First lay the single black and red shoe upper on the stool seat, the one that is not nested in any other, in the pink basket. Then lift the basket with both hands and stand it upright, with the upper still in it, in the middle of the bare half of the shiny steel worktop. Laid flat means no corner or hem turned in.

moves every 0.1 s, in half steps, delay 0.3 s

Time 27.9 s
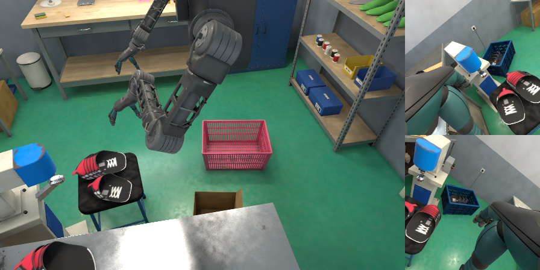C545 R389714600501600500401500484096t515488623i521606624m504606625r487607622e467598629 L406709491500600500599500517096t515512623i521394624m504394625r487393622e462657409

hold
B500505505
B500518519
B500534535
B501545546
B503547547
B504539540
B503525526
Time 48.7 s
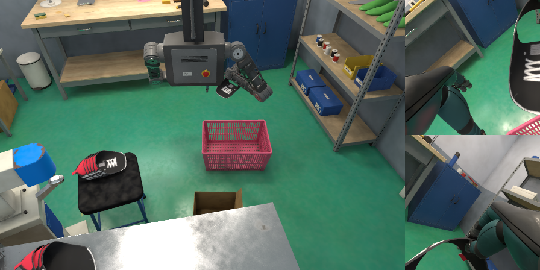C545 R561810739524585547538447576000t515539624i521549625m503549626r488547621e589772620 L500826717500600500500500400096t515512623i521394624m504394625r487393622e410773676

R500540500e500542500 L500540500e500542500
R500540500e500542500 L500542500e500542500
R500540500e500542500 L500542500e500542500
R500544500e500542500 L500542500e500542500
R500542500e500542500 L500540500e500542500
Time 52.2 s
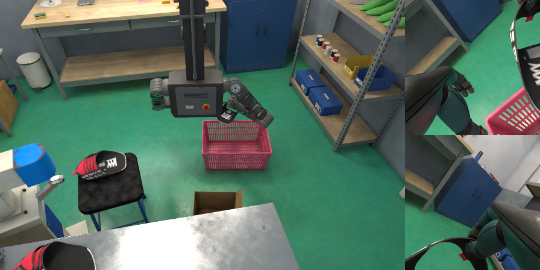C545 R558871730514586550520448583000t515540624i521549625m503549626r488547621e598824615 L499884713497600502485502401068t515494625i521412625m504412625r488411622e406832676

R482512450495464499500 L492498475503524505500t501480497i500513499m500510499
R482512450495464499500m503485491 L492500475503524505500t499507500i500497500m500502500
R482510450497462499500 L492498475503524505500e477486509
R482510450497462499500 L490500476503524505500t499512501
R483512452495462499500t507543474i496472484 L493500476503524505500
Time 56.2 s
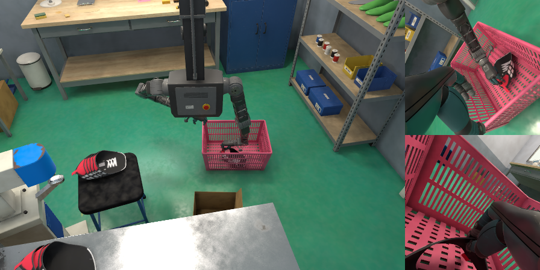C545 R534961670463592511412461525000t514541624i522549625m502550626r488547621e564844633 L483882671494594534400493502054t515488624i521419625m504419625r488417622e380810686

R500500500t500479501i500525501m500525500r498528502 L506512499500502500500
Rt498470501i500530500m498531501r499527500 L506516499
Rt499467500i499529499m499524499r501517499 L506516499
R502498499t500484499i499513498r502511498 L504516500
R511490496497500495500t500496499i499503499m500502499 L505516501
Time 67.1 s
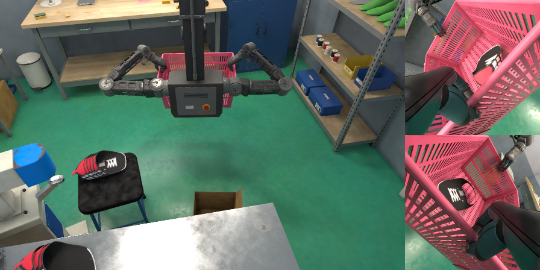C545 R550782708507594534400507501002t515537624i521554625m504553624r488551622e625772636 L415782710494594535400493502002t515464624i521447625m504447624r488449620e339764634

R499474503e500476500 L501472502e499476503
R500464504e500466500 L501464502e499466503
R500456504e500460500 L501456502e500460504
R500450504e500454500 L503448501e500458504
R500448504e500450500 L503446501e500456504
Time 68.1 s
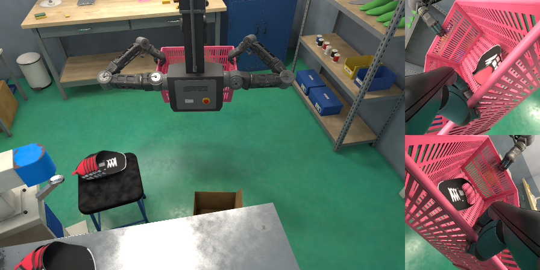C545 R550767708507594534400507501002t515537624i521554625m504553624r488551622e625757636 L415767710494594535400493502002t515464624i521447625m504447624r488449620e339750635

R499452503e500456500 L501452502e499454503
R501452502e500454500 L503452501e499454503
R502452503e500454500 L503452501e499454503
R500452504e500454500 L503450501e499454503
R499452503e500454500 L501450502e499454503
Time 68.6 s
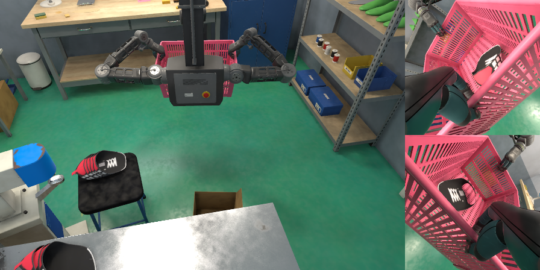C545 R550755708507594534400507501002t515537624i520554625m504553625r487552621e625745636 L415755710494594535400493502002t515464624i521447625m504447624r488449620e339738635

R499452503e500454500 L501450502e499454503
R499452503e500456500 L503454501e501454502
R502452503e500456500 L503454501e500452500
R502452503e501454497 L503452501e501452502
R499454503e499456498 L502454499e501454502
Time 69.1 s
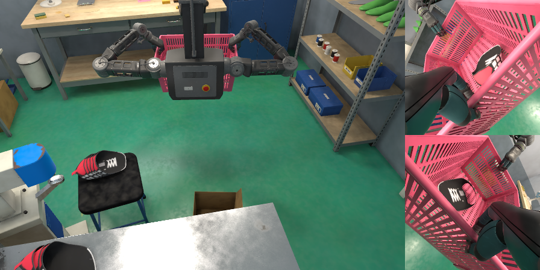C545 R550743708507594534400507501002t515537624i520554625m504553625r487552621e625733636 L415743710494594535400493502002t515464624i521447625m504447624r488449620e339726635

R499452503e500456500 L500452500e501454502
R499452503e500454500 L501450502e499454503
R501452502e500454500 L503450501t504458476m501512493e500454504
R502452503e500456500 L503452501e499454503
R500458504e499460498 L503458501e500454500
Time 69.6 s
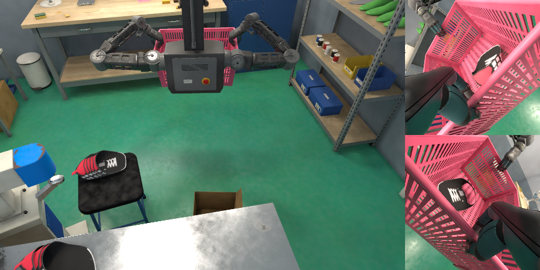C545 R550731708507594534400507501002t515537624i520554625m504553625r487552621e625721636 L415731710494594535400493502002t515464624i521447625m504447624r488449620e339714635

R499466503e499466498 L501464502e501458497
R499476503e499476498 L500474500e499470498
R501486502t503541476m501489494e499490498 Le501488502
Re500498500
L503494501i498524487m503513492r500503499
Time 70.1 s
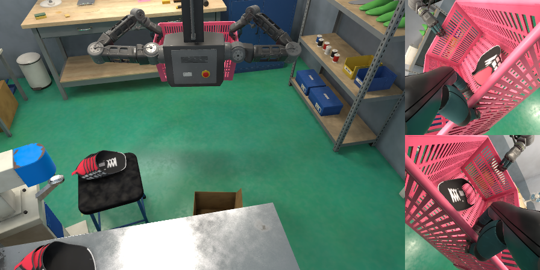C545 R550720708507594534400507501002t515537624i520554625m504553625r487552621e625710636 L415720710494594535400493502002t515464624i521447625m502448624r488449620e339702635

hold
L501494502m501512493
Lm497509496
B500500499
Lm502512493r501504498 B500500497
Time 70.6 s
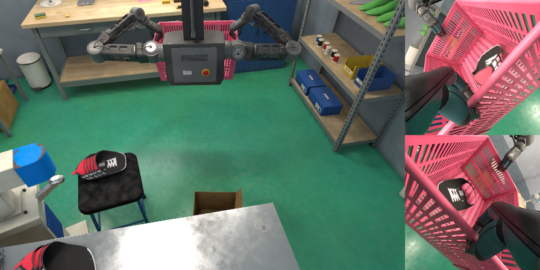C545 R550719708507594534400507501002t515537624i520554625m506554624r487552621e625709635 L415719710494594535400493502002t516464624i521447625m508447624r487449621e339701635

Lm501511494 B500500493
Rm499488493 B500499488
Lm503512493 B499499484
Lm501511494 B499500480
R499496503 B499500477
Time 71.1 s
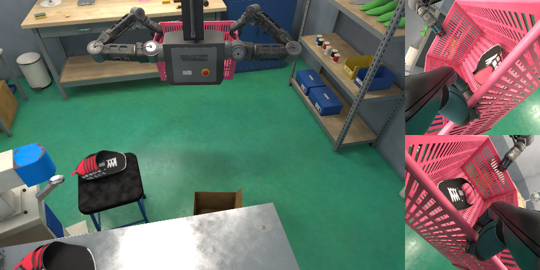C545 R551719707508594534400507502002t515537624i520554625m506553625r487552621e625709634 L416719710495594535400493503002t515464624i521447625m502448624r487449621e339701636

B498500473
B498500469
B497499465
B496499462
B495498458
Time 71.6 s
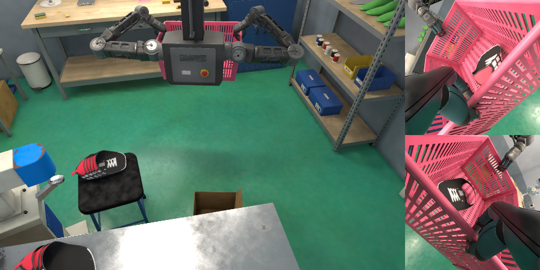C545 R558719701510594533401507510002t515537624i520554625m505553624r487552621e626709622 L423719715497594535401493510002t515464624i521447625m502448624r487449620e341701646

B495498454
B494498451
B492497448
B490495445
B489494441
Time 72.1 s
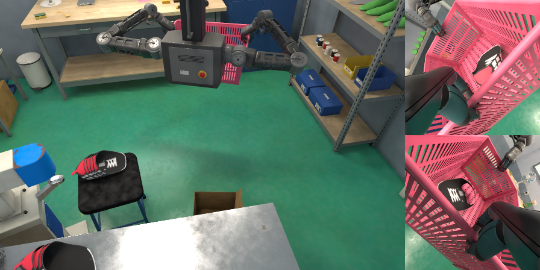C545 R569719687515594531403507525002t515537624i520554625m505553624r487552621e625709599 L439719720503594535403493525002t515464624i521447625m503448624r487449620e346701665

B488493438
B487492436
B486490433
B484487430
B483485428
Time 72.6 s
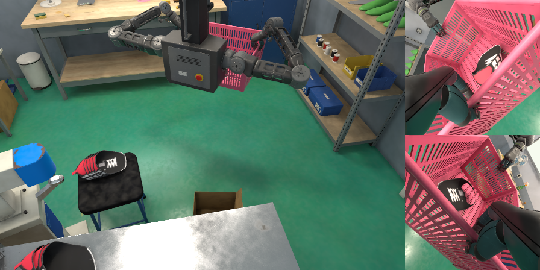C545 R583719661521594528411507544002t515537624i520554625m505553624r487552621e619709563 L462719721510594534411493545002t515464624i521447625m503448624r487449620e360701687

B482483426
B482481423
B482477421
B482474420
B481472418
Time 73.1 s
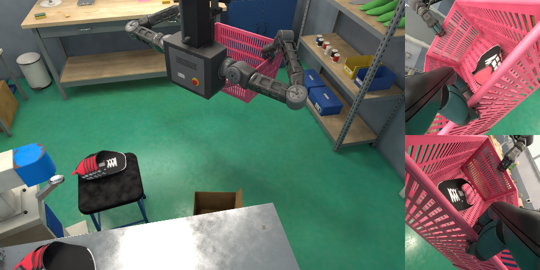C545 R594719623528594521425507566002t515537624i520554625m505553624r487552621e603709519 L493719712518594530426493567002t515464624i521447625m503448624r487449620e386701705

B482469417
B484466415
B485464414
B487461413
B490459413
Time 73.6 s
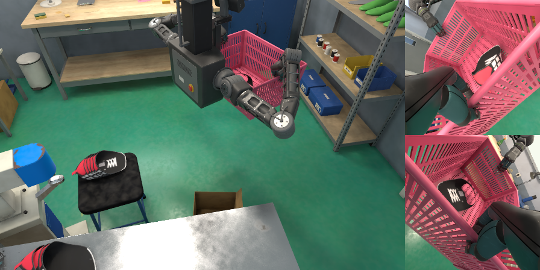C545 R598719572533594512448507585002t515537624i520554625m505553624r487551621e576709470 L528719688526594523449493586002t515464624i521447625m503448624r487449620e424701713

B492458412
B494457411
B497456411
Lt503458476i498524487 B501455411
B504455411
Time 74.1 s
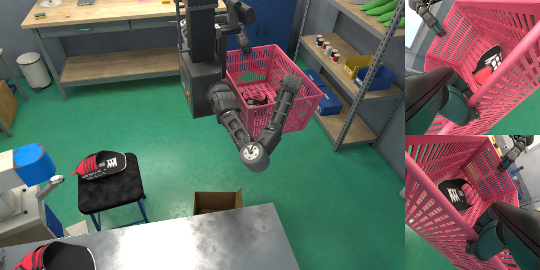C545 R592719516535594501479507597002t515537624i520554625m505553624r487551621e538709426 L563719648532594513479493598002t515464624i521447625m503448624r487449620e472701705

B506456411
B509457412
B512459413
B514461413
B515463414
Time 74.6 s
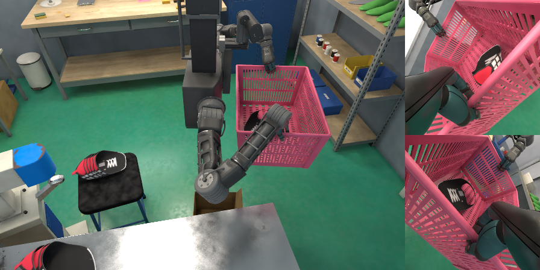C545 R575719462533594489512507599002t515537624i520554625m505553624r487551621e495709395 L591719596535594502512493599002t515464624i521447625m503448624r487449620e524701680

B517466415
B519469417
B520471419
B520474420
B520477422
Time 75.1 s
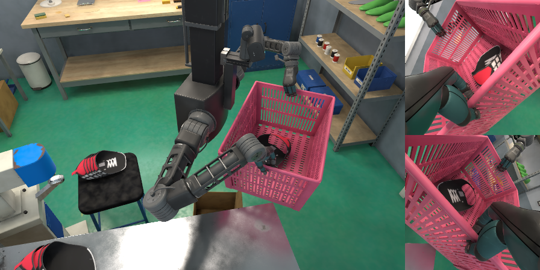C545 R549719419528594479543507590002t515537624i520554625m505553624r487551621e452709381 L607719541534594491543493590002t515464624i521447625m503448624r487449620e571701642

B520480424
B520483426
B519485428
B517487431
B516490434
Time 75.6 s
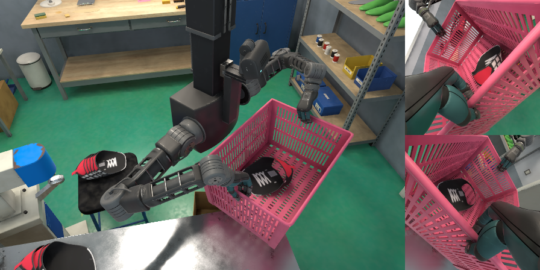C545 R521719391521594472567507574002t515537624i520554625m505553624r487551621e417709384 L612719491529594481568493573002t515464624i521447625m503448624r487449620e608701598

B515492437
B514493439
B513494442
B511496445
B509497449
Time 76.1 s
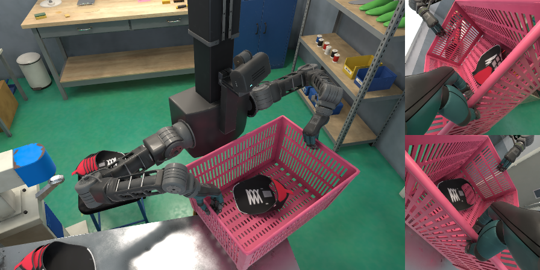C545 R495719379513594468584507554002t515537624i520554625m505553624r487551621e392709398 L608719452524594474584493554002t515464624i521447625m503448624r487449620e631701557

B508497452
B507498455
B506499459
B505499463
Li498525487 B504499466
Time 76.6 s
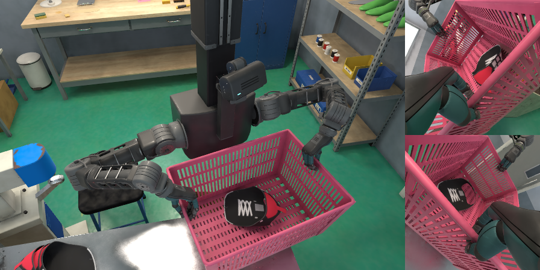C545 R474719377506594466593507536002t515537624i520554625m505553624r487551621e377709416 L600719426518594470593493536002t515464624i521447625m503448624r487449620e643701524

B503500470
B503500474
B502500478
B502500481
B501500485
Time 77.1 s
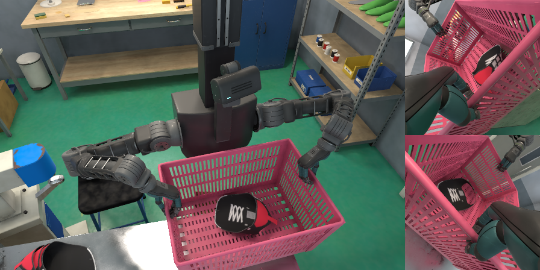C545 R460719380501594465597507523002t515537624i520554625m505553624r487551621e370709432 L591719411514594468597493523002t515464624i521447625m503448624r487449620e648701503

B501500489
B500500494
hold
hold
hold
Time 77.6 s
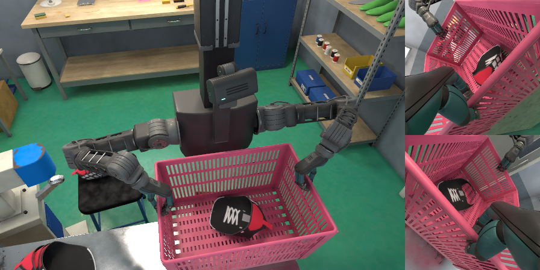C545 R454719382499594465598507517002t515537624i520554625m505553624r487551621e367709440 L587719405512594467598493516002t515464624i521447625m503448624r487449620e649701492

hold
R491500480500500500500 L491500480500500500500
R480506458 L478506459
R469514435 L468514438
R464522424 L463522429
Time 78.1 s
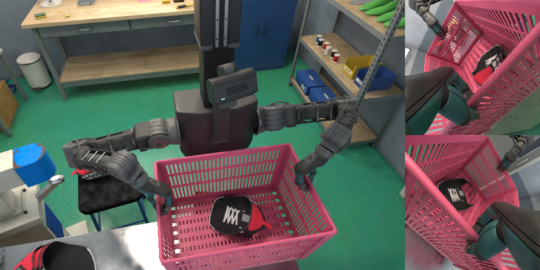C545 R454719382499594465598507517002t515537624i520554625m505553624r487551621e367708440 L587719404512594467598493516002t515464624i521447625m503448624r487449620e649701492

R472532440 L469532444
R481536465 L480536466
R491534485 L491532485
R497526490 L496522493
R499512494 L497510495
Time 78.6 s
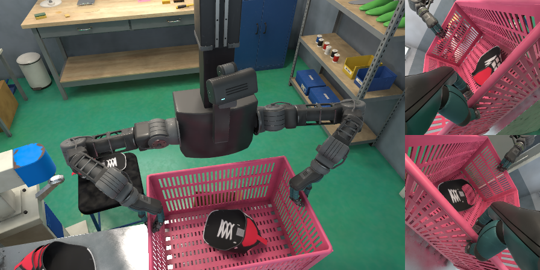C545 R447724368499594466598507517002t515537624i520554625m505553624r487551620e367704439 L580725390511594467599493516002t515464624i521447625m503448624r487449620e649695477

hold
hold
hold
R501498497
R501502497 L499502498i499526486m502510495
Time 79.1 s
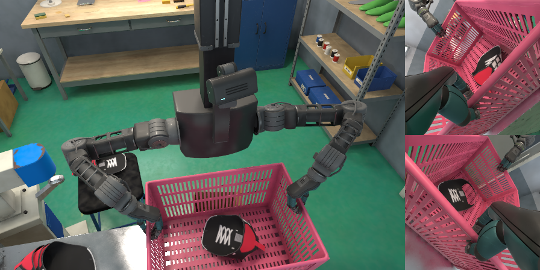C545 R445730366499594465598507517002t515537624i520554625m505553624r487551620e367707440 L579731388511594467599494516002t515464624i521447625m503448624r487449620e649696476

R501506497 L499506498
R499510498 L499508498
R499510498 L497508499
R501510497 L498510501
R502494499 L500496500500500500500
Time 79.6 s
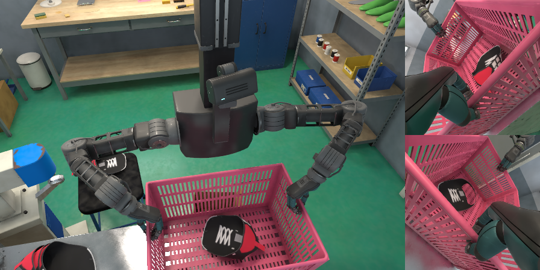C545 R446731366499594465598507517002t515537624i520554625m505553624r487551620e367707440 L579732388511594467599493516002t514464624i520447625m503448624r487449620e649696476

hold
hold
hold
hold
hold
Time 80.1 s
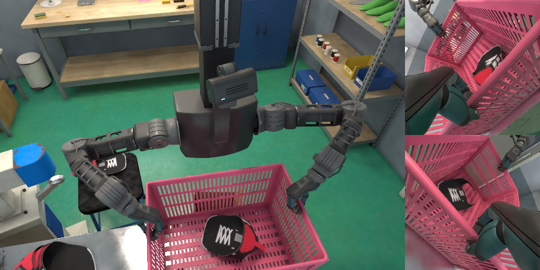C545 R446732366499594465598507517002t515537624i520554625m505553624r487551620e367708440 L579732388511594467599494516002t514464624i520447625m503448624r487449620e649696476

R501500497t501529486i500487494m500492496r501496498 L499500498t501470487i500517492m502507497r500502499
Rt500507498i500497499m500498499r500499500 Lt500493498i500504498m501502499r500501500
Rt500499500i500502500m500502500r500502500 Lt500502500i501498500m500499500r500498500
Rt500497500i499504500m500504500r500504500 Lt501503500i501496500m499496500r500496500
Rt500495499i499507500m500507500r499509500 Lt500505499i500493500m499493500r500496499
R499500498t500483499i500519500m500519501r500520501 Lt501517499i501480500m499480500r500480501
Rt500478499i500521500r501518501 Lt501520499i501477500m500477501r501481501
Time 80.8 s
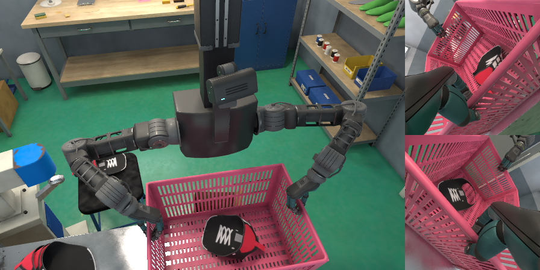C545 R446732366499594465598507517005t515535625i521555625m505554624r487552621e367708440 L578732388511594467599494516005t514466625i519446625m503447624r487449621e649696476

Rt500485500i501516500m499517500 Lt501514500i501483500m501482501r500479501
Rm499509500r500510500 Li501493500
Rr500507500
Rt500501500 Lr500498500
Lt500499500
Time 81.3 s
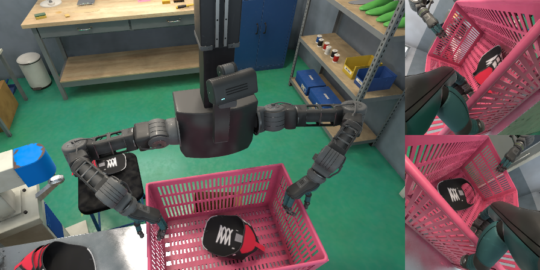C545 R446732366499594465598507517047t515514624i521577625m505574625r488573622e367708440 L578732388511594467599494516048t515485624i520422625m503423625r488427621e649696476

Lm501500500
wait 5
R500494500 L500494500
R500476500 L500476500
R498450501 L500450500
R497420502 L504422502
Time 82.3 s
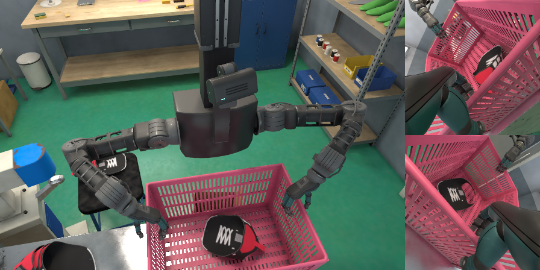C545 R446732366499594465598507517050t515514624i521579625m504579625r488580622e367708440 L578732388511594467599494516050t515486624i521421625m504421625r487421621e649696476

R485404506497500499500 L512404509497498499500
R461406516493500500500 L530406527495498499500
R443420525490500499500 L546420542492500498500
R439438527492500498500 L549438548491500496500
R444452524492500498500 L545452541492500498500
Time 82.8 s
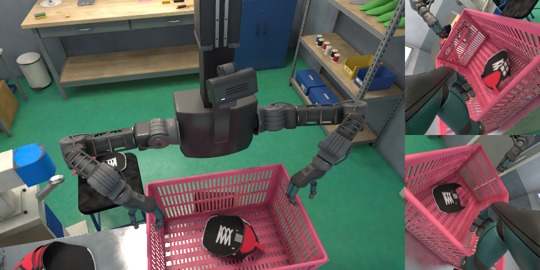C545 R443714367499593463598507516050t515514624i521579625m504579625r488580622e367700439 L580714390512593465598494517050t515486624i521421625m504421625r487421621e649693475

R453464519493500500500 L535462532493500500500
R466474513496500500500 L526474524495500499500
R482488506 L513486511
L504496502
hold
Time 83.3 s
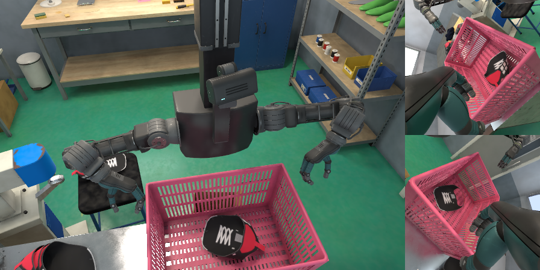C545 R429699373501590456598507516050t515514624i521579625m504579625r488580622e367712440 L592699400513590458598494517050t515486624i521421625m504421625r487421621e649697487

hold
L500502500
hold
R502500499 L502502499
hold
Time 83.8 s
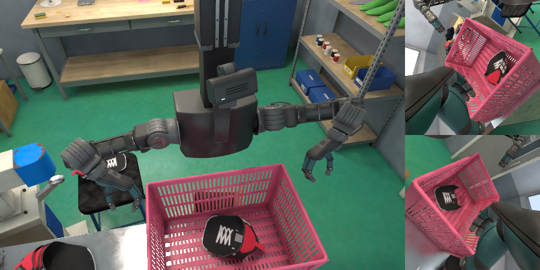C545 R428698373501590456598507516050t515514624i521579625m504579625r488580622e368712440 L593698401513589457598493517050t515486624i521421625m504421625r487421621e649697488

hold
hold
hold
hold
hold
hold
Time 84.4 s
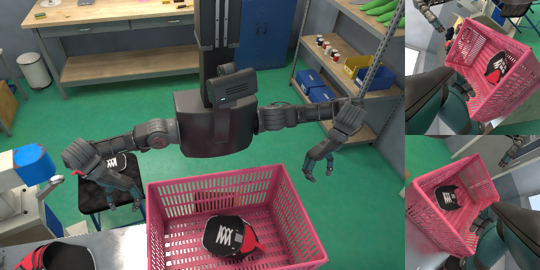C545 R428698373501590456598507516050t515514624i521579625m504579625r488580622e367712440 L593698401513590458598493517050t515486624i521421625m504421625r487421621e649697488

hold
hold
hold
hold
hold
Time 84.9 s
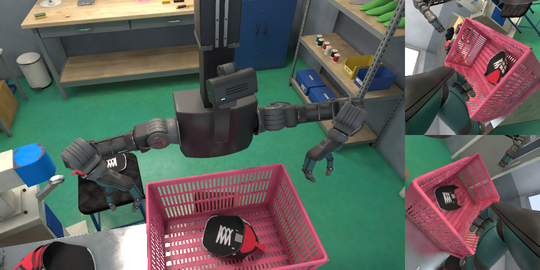C545 R428698373501590456598507516050t515514624i521579625m504579625r488580622e367712440 L593698401513590458598493517050t515486624i521421625m504421625r487421621e649697488

done
